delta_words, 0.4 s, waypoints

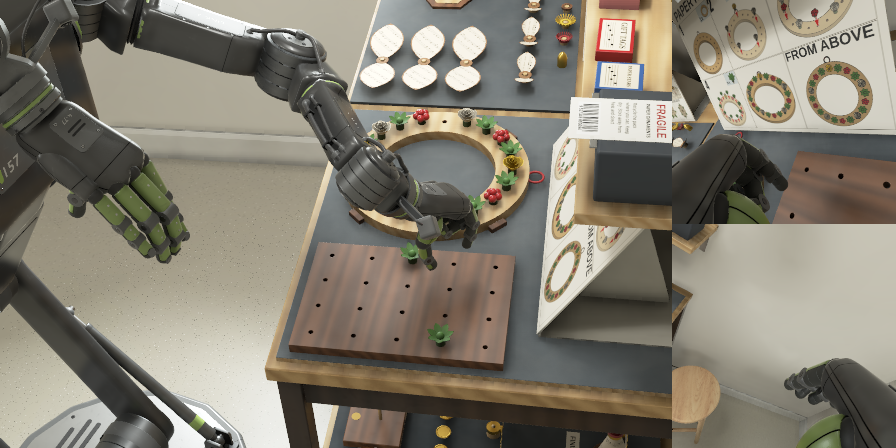R -273 718 801, 0 100 0, 90 0 -43, 96, tips 15 -12 123, 21 106 124, 4 106 125, -13 107 122, -28 104 102. L 56 1120 1138, 4 100 3, -83 5 -55, 30, tips 15 -16 124, 15 -78 126, 6 -43 74, -9 -40 66, -21 -39 59. Base. Camera 1217, -6 68 73, 100 9 0

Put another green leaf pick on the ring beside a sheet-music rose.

R near 1 tipaway 0 L left 21 near 110 tipaway 0 close 1t500500500i500500500m500500500r500500500l500500500 B500500500
